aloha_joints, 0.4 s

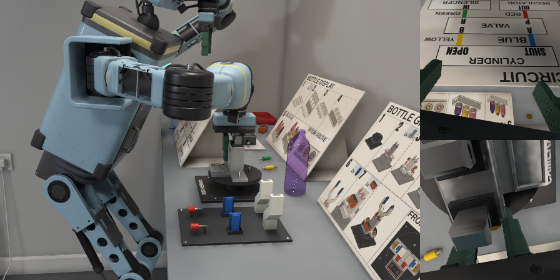R joints 114 49 -92 128 88 -88 -23, 387 -188 77, 0 0 -100, -98 -21 0, 27. L joints 148 32 -73 122 133 -101 99, 279 105 346, 0 0 -100, 0 100 0, 110. Torso joints 420. Base. Camera 402 -1238 425, -7 96 -28, 100 8 3
[2.584, 0.555, -1.271, 2.129, 2.319, -1.769, 1.730, 1.00, 1.992, 0.855, -1.614, 2.234, 1.532, -1.530, -0.404, 0.24, 0.420, 0.000, 0.000, 0.000]

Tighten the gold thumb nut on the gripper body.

[2.587, 0.552, -1.271, 2.129, 2.320, -1.768, 1.733, 1.00, 1.987, 0.889, -1.607, 2.268, 1.527, -1.533, -0.403, 0.23, 0.420, 0.000, 0.000, 0.001]
